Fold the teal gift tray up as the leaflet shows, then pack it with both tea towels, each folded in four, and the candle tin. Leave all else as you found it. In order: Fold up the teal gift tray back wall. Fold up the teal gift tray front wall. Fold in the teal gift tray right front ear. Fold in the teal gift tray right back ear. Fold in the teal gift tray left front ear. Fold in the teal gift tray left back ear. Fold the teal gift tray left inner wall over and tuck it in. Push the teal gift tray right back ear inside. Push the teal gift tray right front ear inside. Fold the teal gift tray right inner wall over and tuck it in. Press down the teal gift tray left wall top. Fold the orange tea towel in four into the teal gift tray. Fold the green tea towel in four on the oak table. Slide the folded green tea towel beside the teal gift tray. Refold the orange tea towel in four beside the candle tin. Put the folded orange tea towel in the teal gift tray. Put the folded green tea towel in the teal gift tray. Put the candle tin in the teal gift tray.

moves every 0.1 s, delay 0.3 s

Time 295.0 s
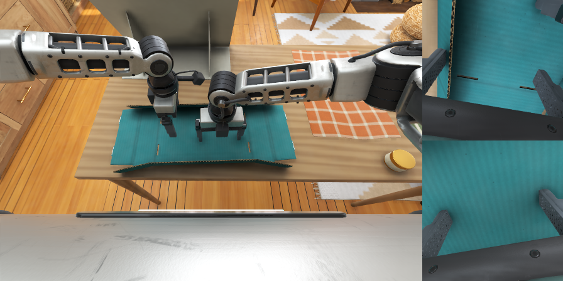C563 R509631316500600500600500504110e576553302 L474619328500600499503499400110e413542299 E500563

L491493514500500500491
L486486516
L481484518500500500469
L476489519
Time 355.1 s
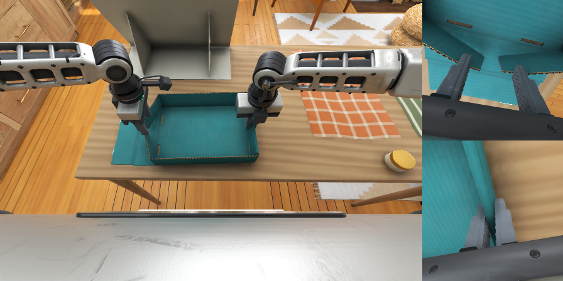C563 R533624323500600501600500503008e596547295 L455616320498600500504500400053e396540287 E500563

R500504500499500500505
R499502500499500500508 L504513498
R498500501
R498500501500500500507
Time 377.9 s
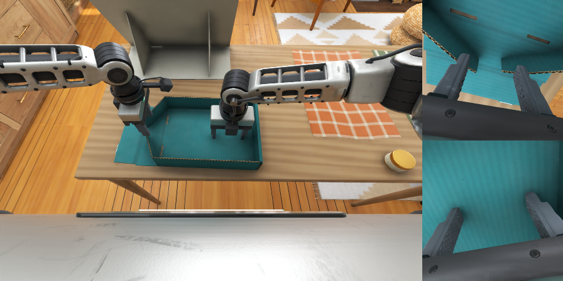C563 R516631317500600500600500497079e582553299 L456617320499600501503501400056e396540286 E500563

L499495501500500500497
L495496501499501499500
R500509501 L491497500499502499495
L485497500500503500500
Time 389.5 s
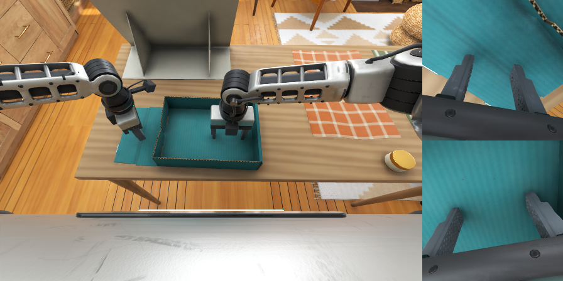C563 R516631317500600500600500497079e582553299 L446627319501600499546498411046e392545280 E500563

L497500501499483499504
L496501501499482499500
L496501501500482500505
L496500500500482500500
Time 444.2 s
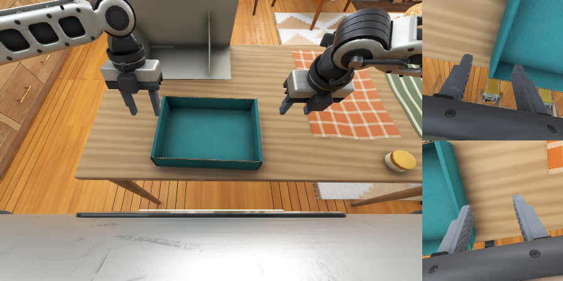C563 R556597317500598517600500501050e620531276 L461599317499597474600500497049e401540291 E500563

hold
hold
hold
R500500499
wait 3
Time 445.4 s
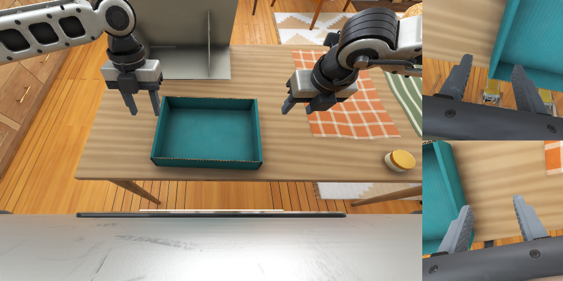C563 R556596317500598517600500501050e620531275 L461599317499597474600500497049e401540291 E500563

B500500465
L501500500 B500500458
B500500452
B500500446
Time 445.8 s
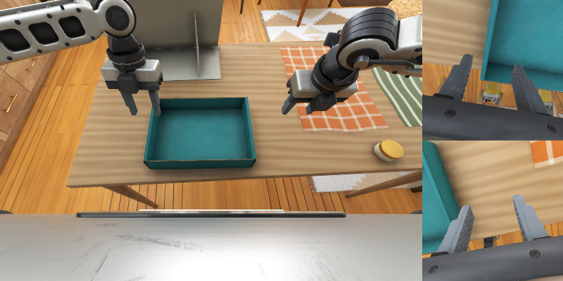C563 R557596317500598517600500501050e620531277 L461599317499597474600500497049e401540289 E500563

R501500499 B500500441
B500500436
B500500431
B500500427
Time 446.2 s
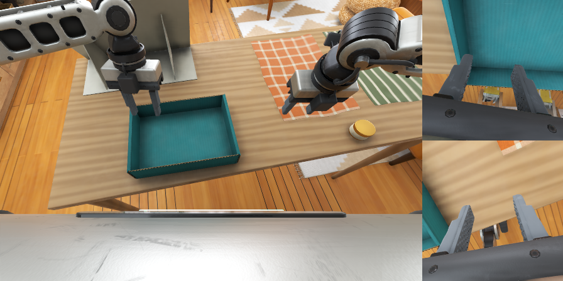C563 R557596317500598517600500501050e619531278 L461599317499596474600500497049e400540289 E500563

L501500500 B500500424
B500500421
B500500419
B500500417
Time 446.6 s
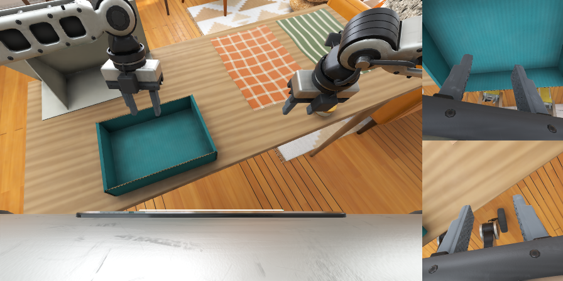C563 R557596317500598518600500501050e619531278 L461599317499596474600500497049e400540288 E500563

B500500416
B500500416
B500500417
B500500418
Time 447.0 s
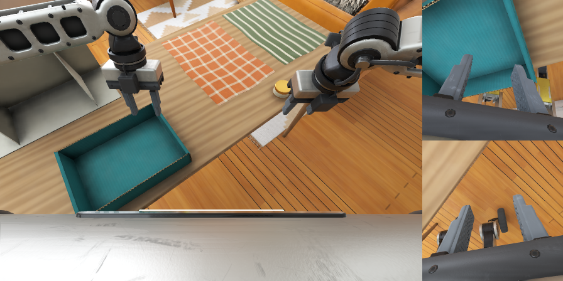C563 R557596317500598518600500501050e619531278 L461599317499596474600500497049e400540288 E500563

B500500419
B500500421
B500500424
B500500428
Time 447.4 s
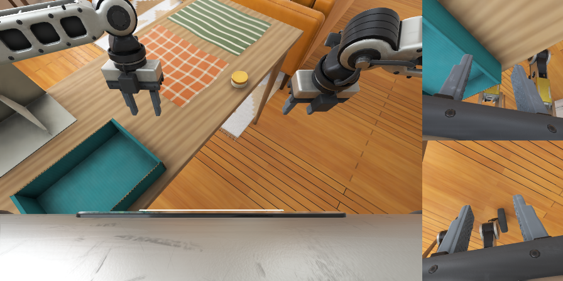C563 R557596317500598518600500501050e619531278 L461599317499596474600500497049e400540288 E500563

B500500432
B500500437
B500500442
L499500500 B500500447
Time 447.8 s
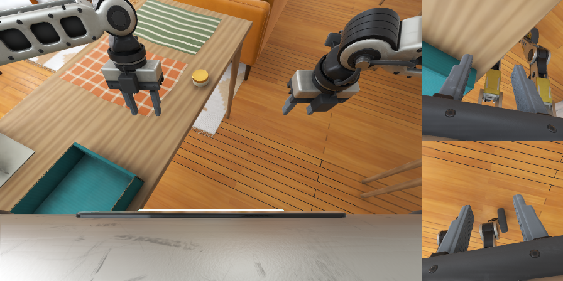C563 R557596317500598518600500501050e619531278 L461599317499596474600500497049e400540288 E500563

B500500453
B500500459
R499500500 B500500466
B500500473
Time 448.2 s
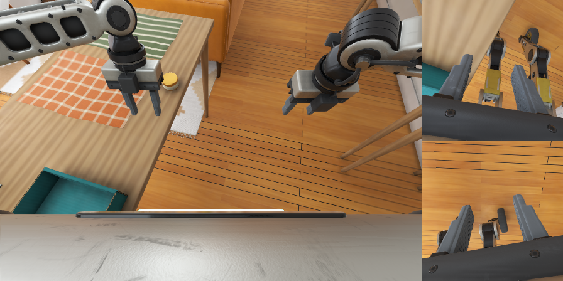C563 R557596317500598518600500501050e619531277 L461599317499596474600500497049e400540289 E500563

B500500481
B500500488
R499500501 L499500500 B500500494
B505500499
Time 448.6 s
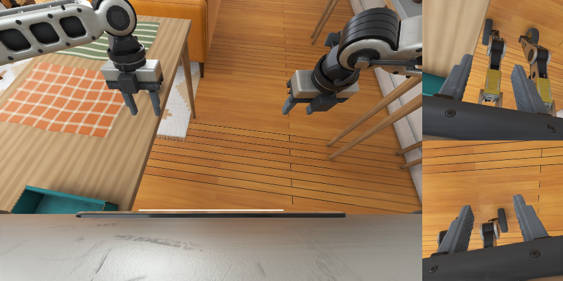C563 R557596317500598518600500501050e620531276 L461599317499597474600500497049e401540290 E500563

B514500501
B526500500
B536500499
B545500500
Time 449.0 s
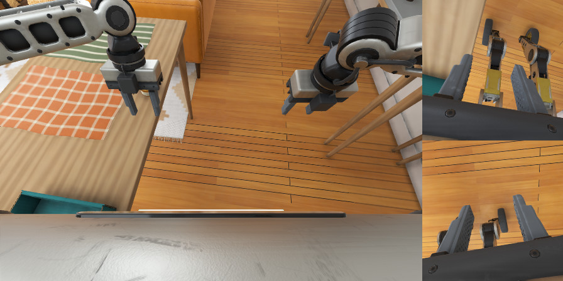C563 R556596317500598518600500501050e620531275 L461599317499597474600500497049e402540291 E500563

B553500500
B559500500
B564500500
B566500500
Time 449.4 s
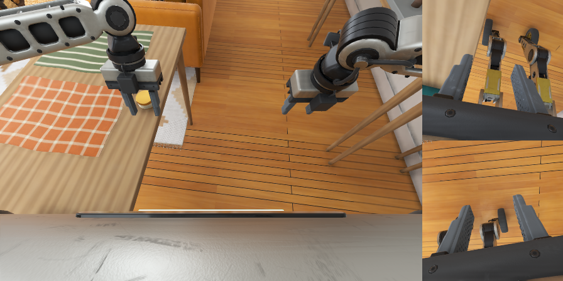C563 R556596317500598518600500501050e620531272 L461599317499597474600500497049e401540288 E500563

B566500500
B565500500
B562500500
B556500500
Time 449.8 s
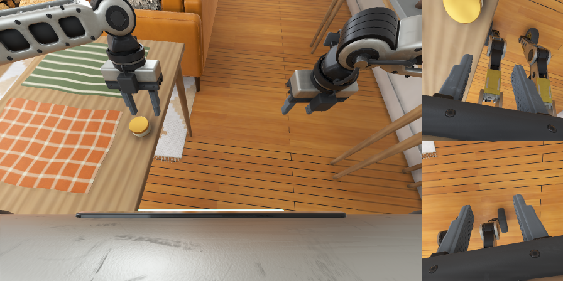C563 R556596317500598517600500501050e620531271 L461599317499597474600500497049e401540287 E500563

B549500500
B542500500
B533500500
B522500500
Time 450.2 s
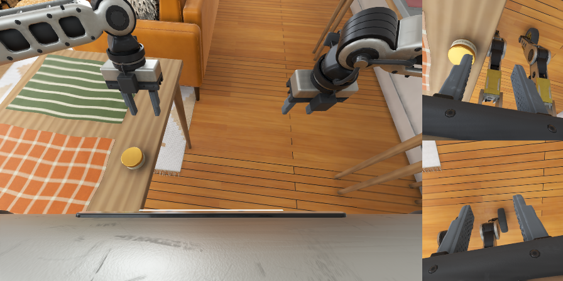C563 R556596317500599517600500501050e620531272 L461599317499596474600500497049e401540288 E500563

B511500500
B503500503
B499500511
B499500516
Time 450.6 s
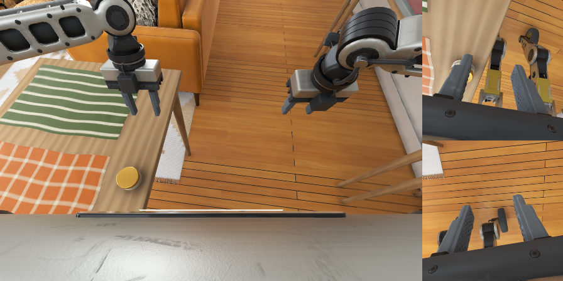C563 R556596317500599517600500501050e620531274 L461599317499596474600500497049e401540290 E500563

B500500511
hold
B501500501
B501500503
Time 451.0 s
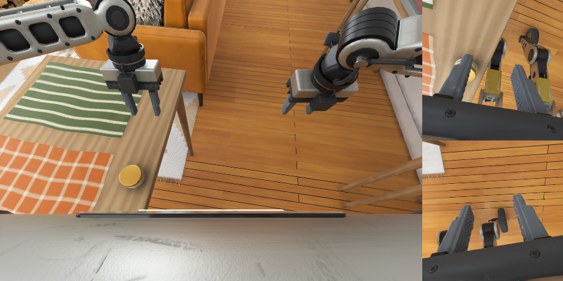C563 R556596317500598517600500501050e620531275 L461599317499597474600500497049e402540291 E500563

B500500505
B500500507
B500500508
B500500509
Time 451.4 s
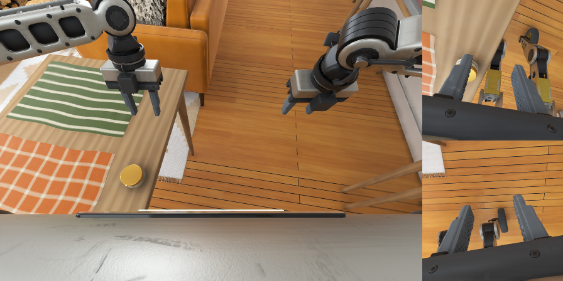C563 R556596317500598517600500501050e620531275 L461599317499597474600500497049e402540291 E500563

B500500511
B500500512
B500500513
B500500514
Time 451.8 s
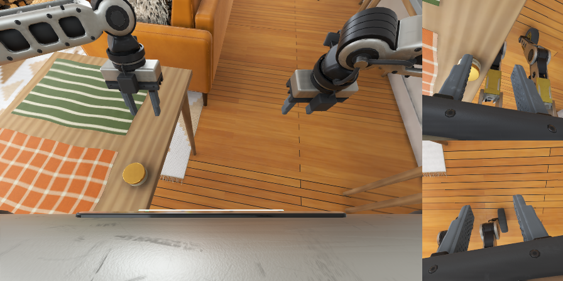C563 R556596317500598517600500501050e620531275 L461599317499597474600500497049e402540291 E500563

B500500515
B500500515
B500500516
B500500517
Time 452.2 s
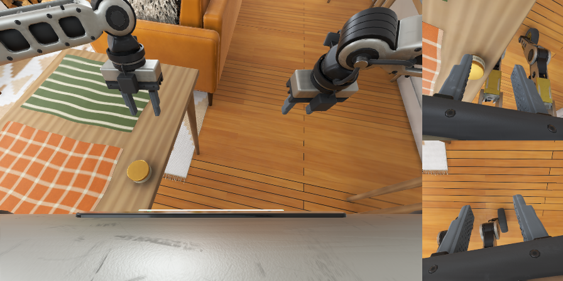C563 R556596317500598517600500501050e620531274 L461599317499597474600500497049e402540291 E500563

B500500517
B500500517
B500500518
B500500518
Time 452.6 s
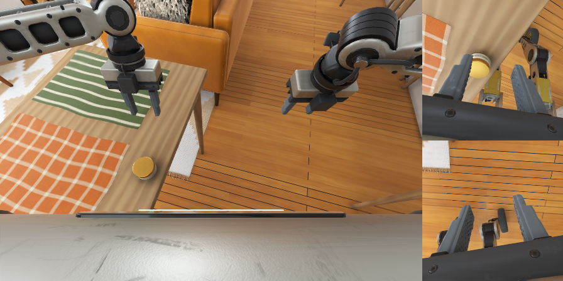C563 R556596317500598517600500501050e620531274 L461599317499597474600500497049e402540291 E500563

B500500518
B500500517
B500500517
B500500516
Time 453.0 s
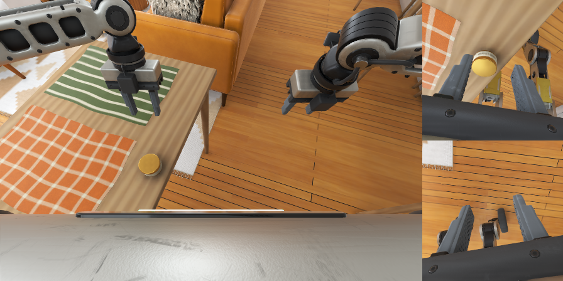C563 R556596317500598517600500501050e620531274 L461599317499597474600500497049e402540291 E500563

B500500515
B500500515
B500500514
B500500513
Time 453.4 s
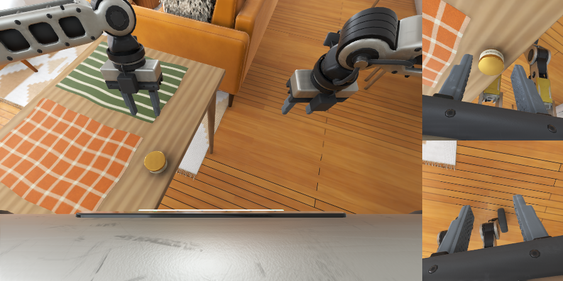C563 R556596317500598517600500501050e620531274 L461599317499597474600500497049e402540291 E500563

B500500512
B500500511
B500500509
B500500508
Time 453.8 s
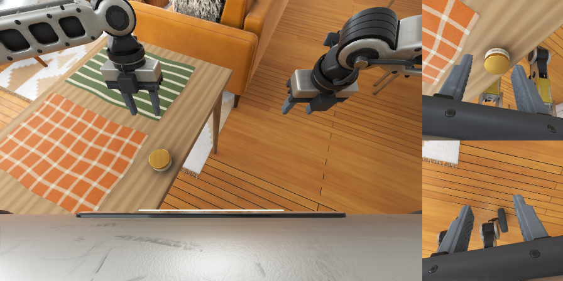C563 R556596317500598517600500501050e620531275 L461599317499597474600500497049e402540291 E500563

B500500506
B500500505
B500500504
hold
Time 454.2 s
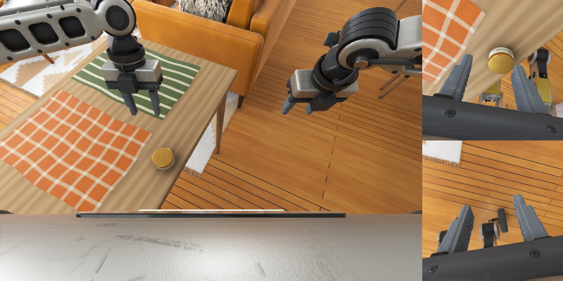C563 R556596317500598517600500501050e620531275 L461599317499597474600500497049e402540291 E500563

hold
hold
hold
hold
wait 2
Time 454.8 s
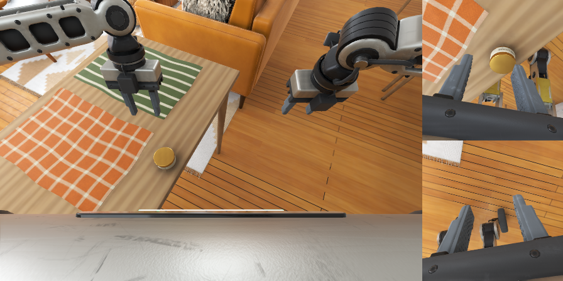C563 R556596317500598517600500501050e620531275 L461599317499597474600500497049e401540291 E500563

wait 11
B498500503
B489500516
B477499533
L499499498 B468499545
R499499499 L499499498 B468499546
B475499535
B488499517
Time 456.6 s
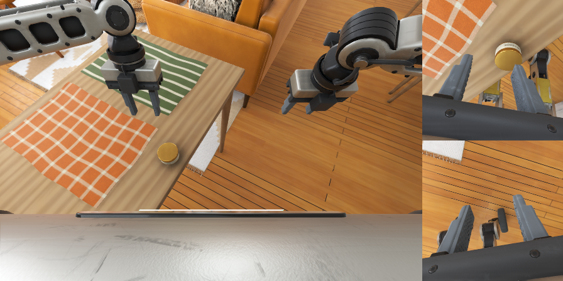C563 R556597317500599517600500501050e620531275 L461599317499596474600500497049e401540290 E500563

R501501501 B499500508
R501501501 L501501502 B503500513
B504500526
B504500538
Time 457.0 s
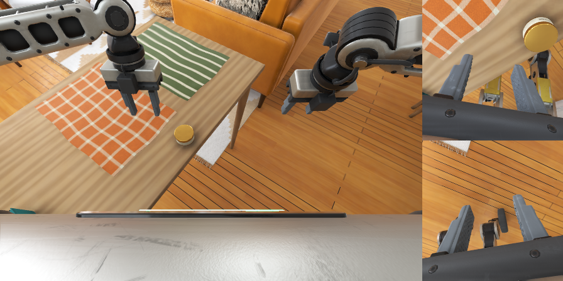C563 R556596317500598518600500501050e620531276 L461599317499597474600500496049e401540291 E500563

R499500500 B504500548
L499500500 B504501557
B505501564
B506500570
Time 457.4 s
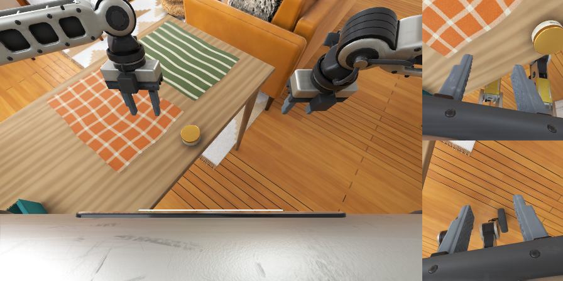C563 R556596317500598518600500501050e620531275 L460599317499597474600500497049e401540291 E500563

B507500575
R500500500 L500500500 B507501577
B507501578
B506500577
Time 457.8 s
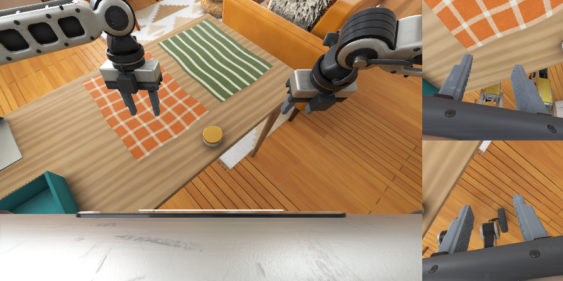C563 R556596317500598517600500501050e620531275 L460599317499597474600500497049e401540291 E500563

B506500575
B506500570
B506501564
B505501556
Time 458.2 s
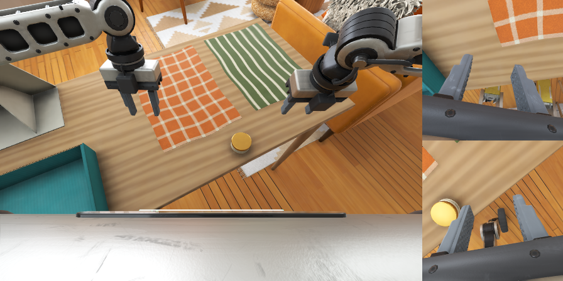C563 R556596317500598517600500501050e620531275 L460599317499597474600500497049e401540290 E500563

B504500547
B503500537
R501500500 L501500500 B503500527
L501500500 B502500516
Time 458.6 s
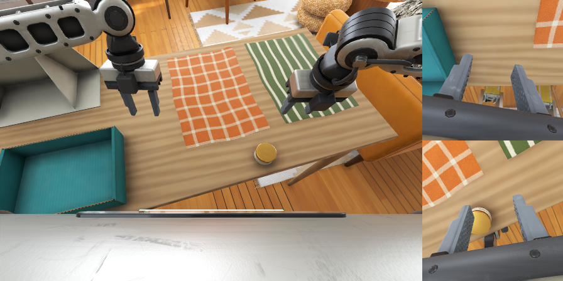C563 R556596317500598517600500501050e620531275 L460599317499597474600500497049e401540290 E500563

R501500500
hold
L501500500
hold
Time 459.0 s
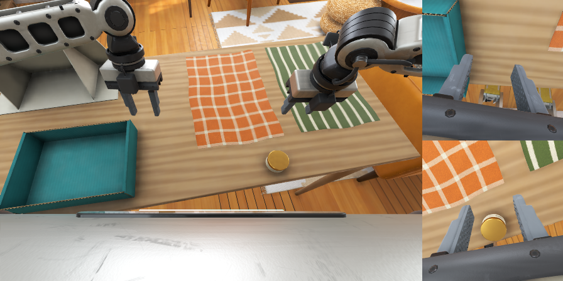C563 R556596317500598517600500501050e620531275 L460599317499597474600500497049e401540291 E500563

hold
hold
R499502505500504500500 L502501504501504500500
R498504510499508501500 L505503508501508499500
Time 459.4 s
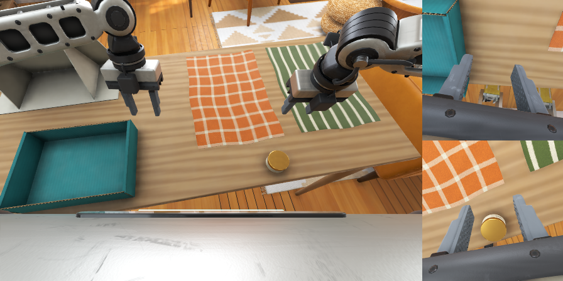C563 R556596317500598517600500501050e620531275 L461599317499597474600500497049e402540291 E500563

R497506516498512501500 L508506512502511498500
R497507519498515501500 L510507515502514498500
R496508521499517501500 L511508517503517498500
R496509522499517502500 L511508518503517498500
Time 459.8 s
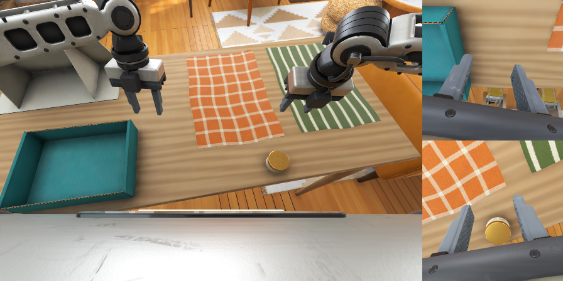C563 R556598320500599516600501493050e619532277 L462600319498597475599499489049e403541292 E500563

R496509522499517502500 L511507518503516498500
R496508522498517501500 L512507518503517497500
R496508521498517501500 L512507518503517497500
R496509521499517502500 L511507518503516498500
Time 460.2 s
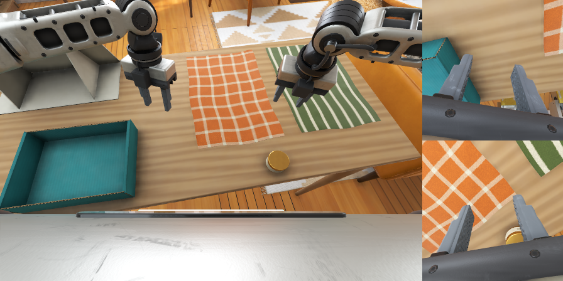C563 R554601329502599514595502468050e614534283 L467604327496598479594497465049e410542296 E500563

R497509521499517502500 L512507518503516498500
R496508522499517501500 L512507517503517498500
R496508522498517501500 L512507517503517498500
R496509522498517502500 L512507517503516497500
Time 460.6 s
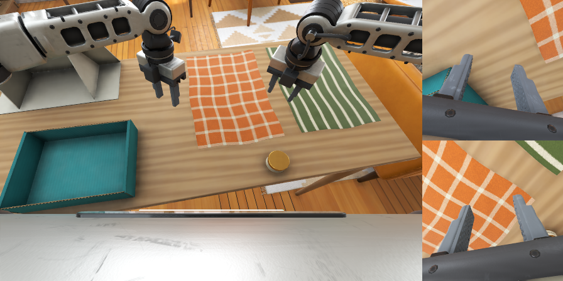C563 R552605339503599510583503444050e607537289 L472607334495599485582495442049e417543299 E500563

R496509521499517502500 L512507517503516497500
R495508521499517501500 L511507518503516498500
R495507522499517501500 L511508518503517498500
R496508522499517501500 L512508518503517498500e518499505
